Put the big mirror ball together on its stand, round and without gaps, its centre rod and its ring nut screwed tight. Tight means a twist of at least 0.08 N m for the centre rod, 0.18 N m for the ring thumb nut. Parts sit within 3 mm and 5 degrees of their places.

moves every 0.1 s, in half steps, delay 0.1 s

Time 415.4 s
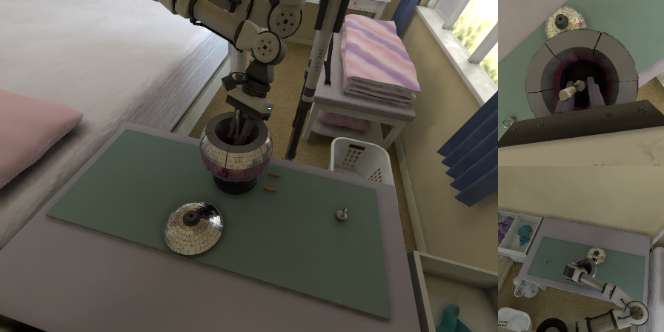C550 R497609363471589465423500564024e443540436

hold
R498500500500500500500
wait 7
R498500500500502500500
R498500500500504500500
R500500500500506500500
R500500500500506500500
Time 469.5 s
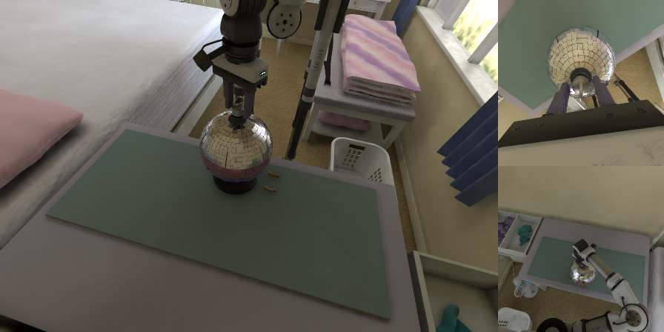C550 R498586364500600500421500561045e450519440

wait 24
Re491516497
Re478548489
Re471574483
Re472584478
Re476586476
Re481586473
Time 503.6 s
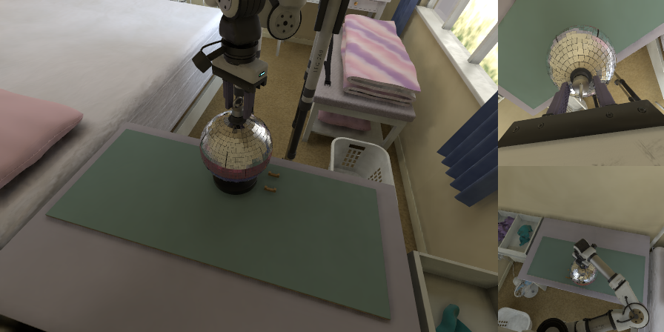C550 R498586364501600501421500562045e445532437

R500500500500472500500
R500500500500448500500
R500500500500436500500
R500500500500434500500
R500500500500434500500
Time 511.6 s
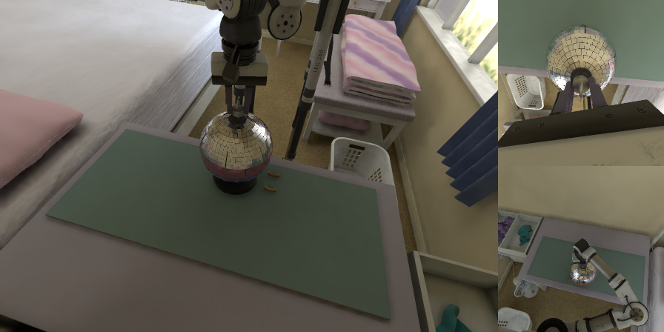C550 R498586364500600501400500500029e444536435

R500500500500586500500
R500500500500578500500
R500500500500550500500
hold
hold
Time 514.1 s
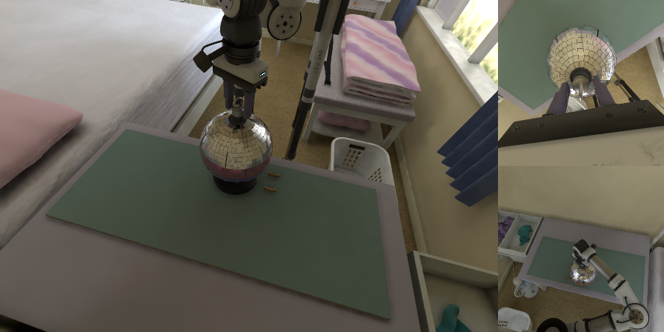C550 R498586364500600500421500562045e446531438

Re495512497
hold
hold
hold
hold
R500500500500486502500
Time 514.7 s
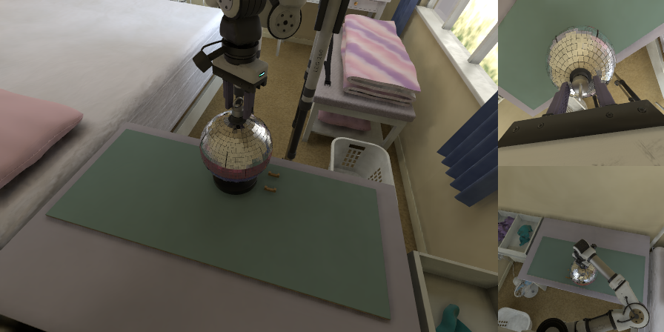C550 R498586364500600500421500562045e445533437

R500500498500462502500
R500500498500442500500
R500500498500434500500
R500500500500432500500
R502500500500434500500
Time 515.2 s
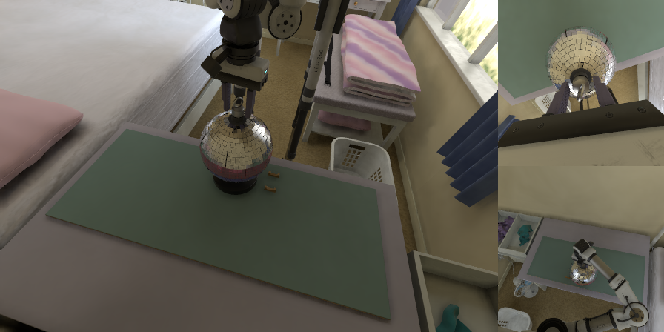C550 R498586364500600500405500532045e444536436

R502500500500434500500
R500500500500434500500
R500500500500434500500
R500500500500434500500
R500500500500434500500
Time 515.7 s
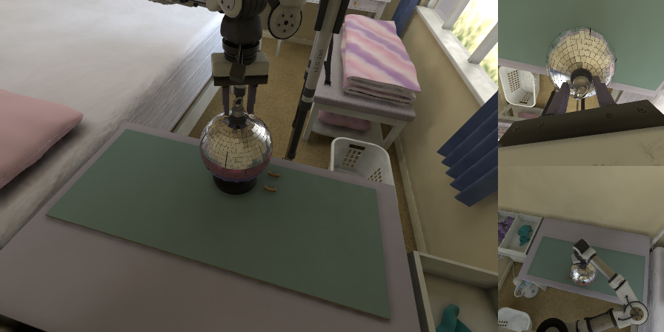C550 R498586364500600500403500475045e443542434

R500500500500434500500
R500500500500434500500
R500500500500434500500
R500500500500434500500
R500500500500432500500
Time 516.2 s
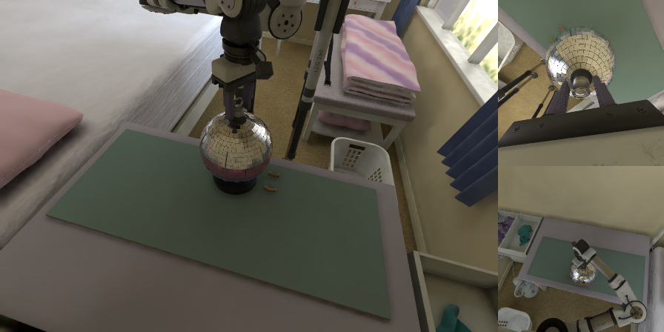C550 R498586364500600499433499426045e442547432

R500500498500432500500
R500500498500434502500
R500500500500434502500
R500502502502434500500
R498500500502434500500
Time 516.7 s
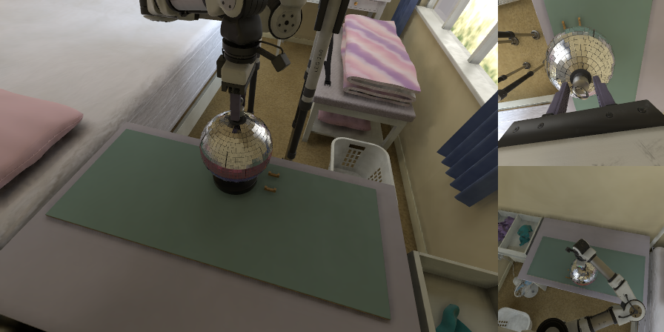C550 R498586363499600499485499401045e442551431

R500500500500434500500
R500500500500434500500
R500500500500434500500
R500500500500434500500
R500500500500434500500
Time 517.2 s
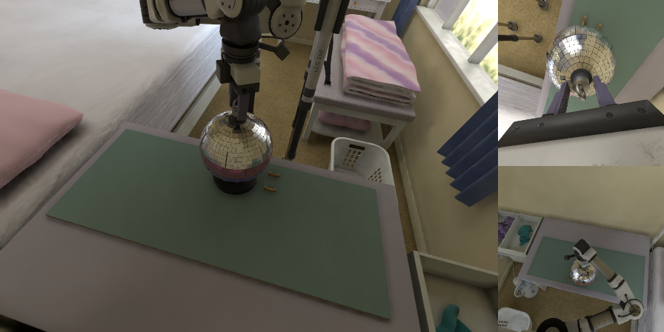C550 R498586364500600500542500409045e442556429

R500500500500434500500
R500500500500448500500
R500500500500472500500
hold
R500500500
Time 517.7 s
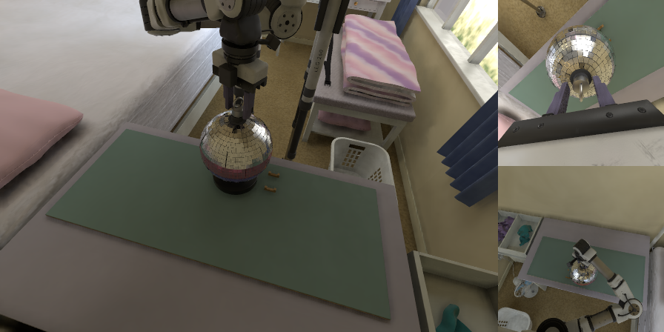C550 R498586364500600500578500438045e442559428

hold
hold
hold
hold
R500500500500500500492
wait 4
R500500500500500500492
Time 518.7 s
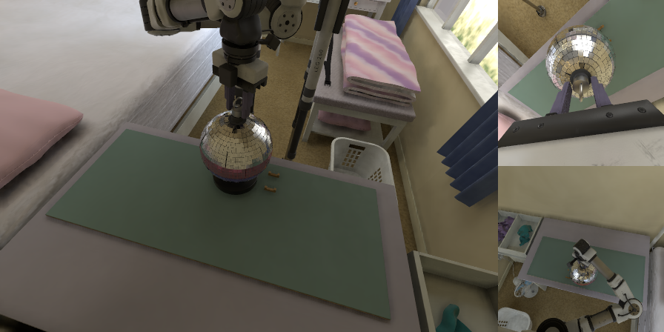C550 R498586364500600500579500438037e443559428

hold
R500500500500500500492
hold
R500500500500500500492
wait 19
R500500500500518500500
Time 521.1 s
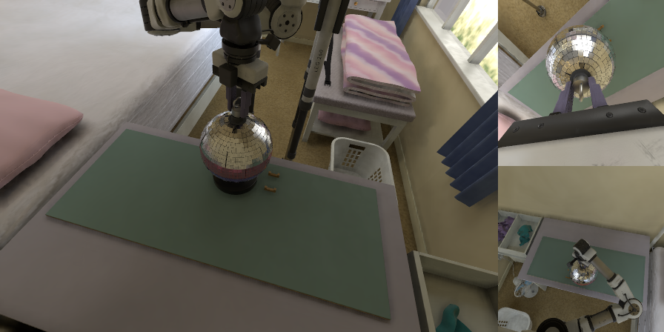C550 R498586364500600500579500438029e443559428

R500500500500550500500
R500500500500574500500
R500500500500584500500
R500500500500586500500
R500500500500586500500
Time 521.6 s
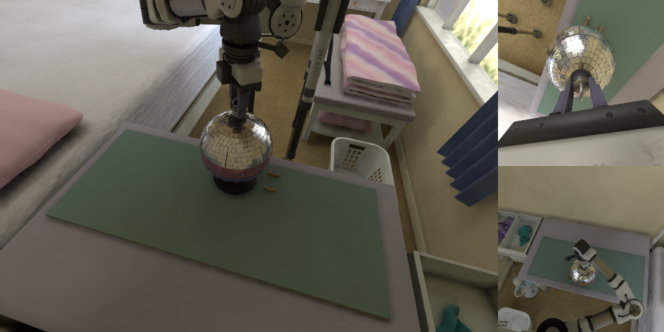C550 R498586364500600500538500408029e442556429

R500500500500586500500
R500500500500586500500
R500500500500586500500
R500500500500586500500
R500500500500586500500
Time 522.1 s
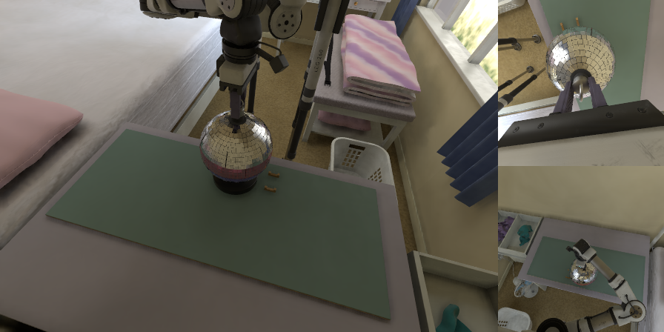C550 R498586364500600500465500406029e442549431

R500500500500586500500
R500500500500586500500
R500500500500586500500
R500500500500586500500
R500500500500586500500
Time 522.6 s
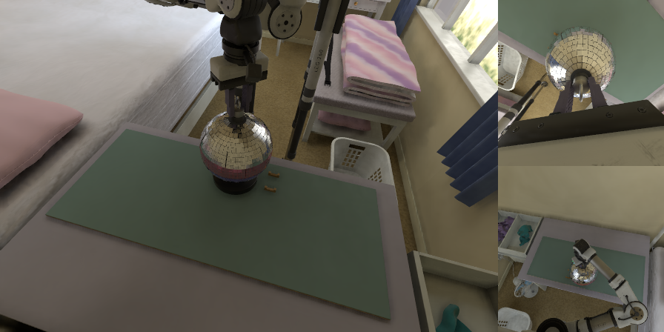C550 R498586364500600500411500455029e443542434

R500500500500584500500
R500500500500584500500
R500500500500586500500
R500500500500586500500
R500500500500586500500
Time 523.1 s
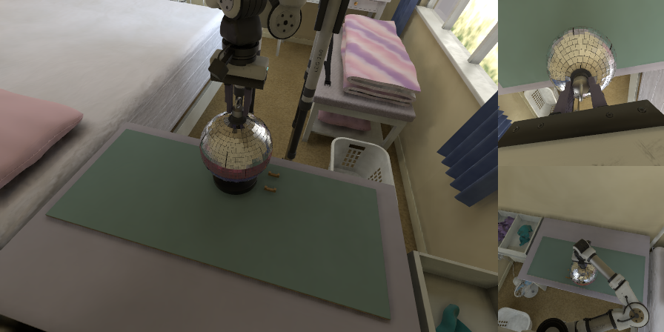C550 R498586364500600500404500528029e445534436

R500500500500568500500
R500500500500536500500
hold
hold
R500500500500500500516e514466510
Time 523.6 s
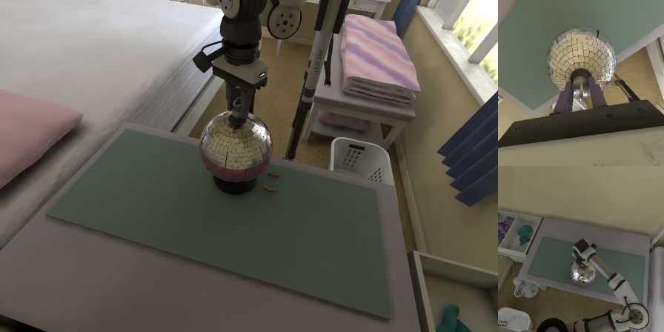C550 R498586364500600500421500562029e446529438

hold
hold
hold
hold
hold
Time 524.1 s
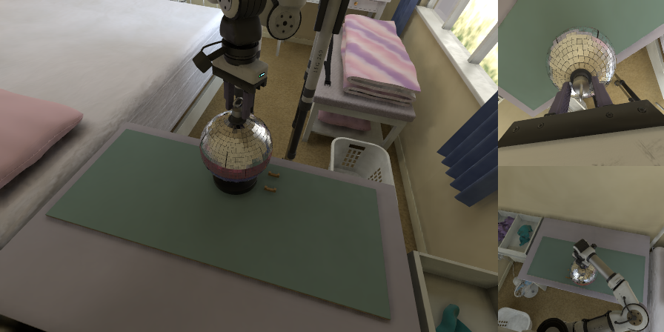C550 R498586364500600500421500562044e448524439

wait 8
R500500500500500500492
hold
hold
hold
R500500500500500500492
hold
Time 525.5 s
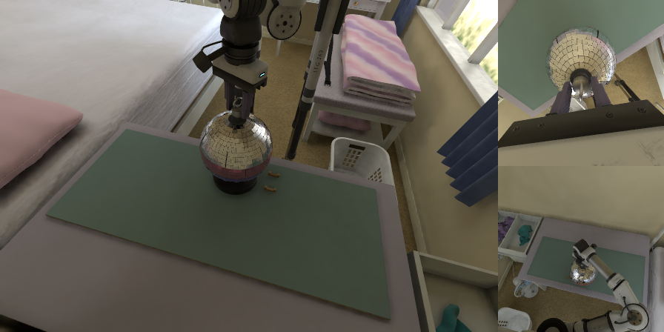C550 R498586364500600500421500562037e448524439

R500500500500500500492
hold
R500500500500500500492
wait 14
R500500500500500500516
hold
hold
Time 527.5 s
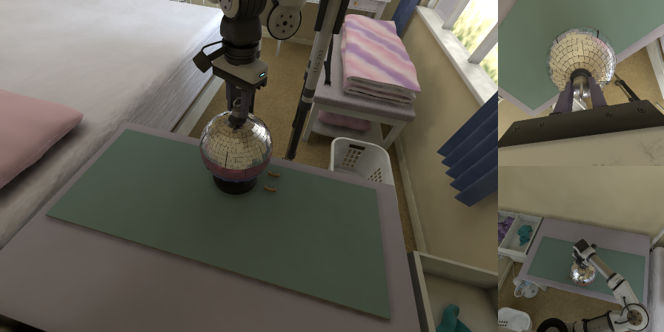C550 R498586364500600500421500562029e448524439

hold
hold
hold
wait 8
R500500500500486500500
R500500500500462500500
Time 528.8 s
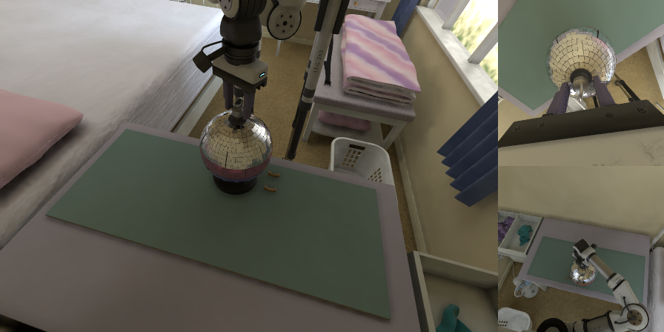C550 R498586364500600500421500561045e448524439

R500500500500442500500
R500500500500434500500
R500500500500432500500
R500500500500434500500
R500500500500434500500
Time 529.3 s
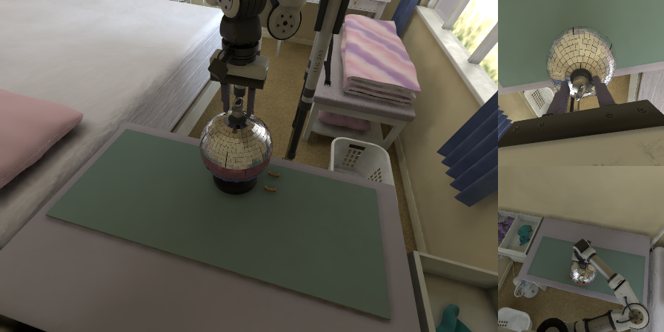C550 R498586364500600500401500515045e446530438

R500500500500434500500
R500500500500434500500
R500500500500434502500
R500502500500434502500
R500502500500434500500
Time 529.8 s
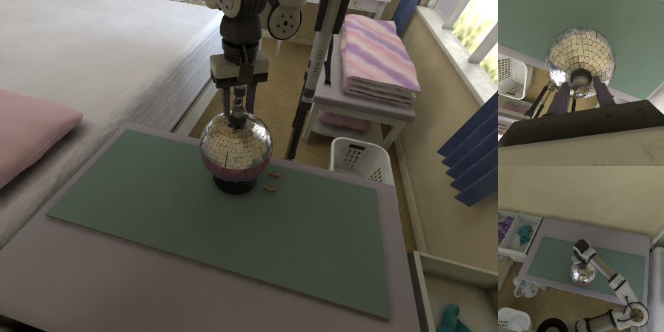C550 R498586364499600500409499458045e444536436

R502500500500434500500
R500498500500434500500
R500500500500432500500
R500502500502434500500
R500500500502434500500
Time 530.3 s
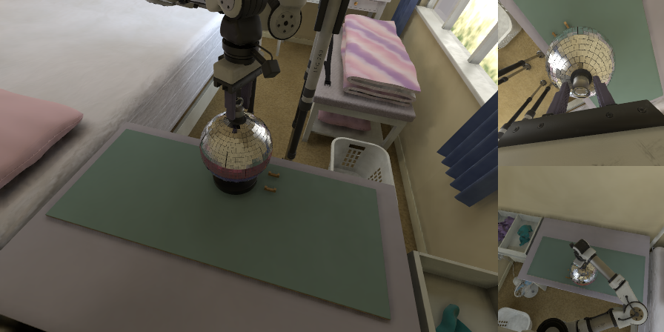C550 R498586364500600500447499415045e443542434

R500500498500434500500
R500500500500434500500
R502500500500434500500
R500500500500434500500
R500500500500434500500
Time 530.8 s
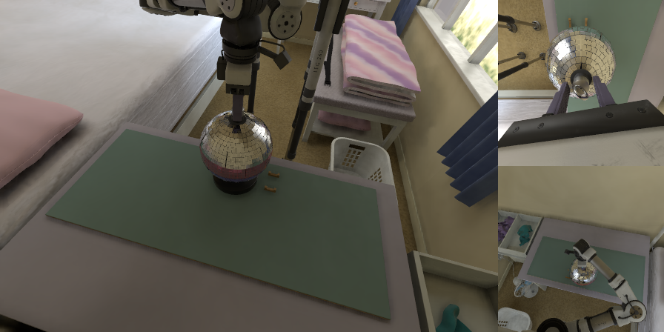C550 R498586363500600500502500400045e442547432

R500500500500434502500
R500500500500432502500
R500500500500432500500
R500500500500434500500
R500500500500434500500
